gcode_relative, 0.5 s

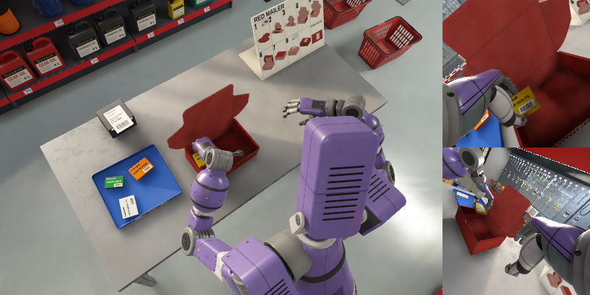R 401 -303 211, 28 20 -94, 76 56 34, 58, tips 15 11 125, 21 83 125, 4 83 125, -13 84 122. L 495 33 123, 3 -1 -100, -99 12 -3, 50, tips 15 -13 124, 21 -78 125, 4 -78 125, -13 -78 121. Base. Camera 89 331 1235, 32 -29 -90, -58 -81 6

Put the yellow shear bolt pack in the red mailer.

T2 G91 G1 X1.7 Y-28.4 Z-38.3 A0.2 B0.0 C6.5 S35.1
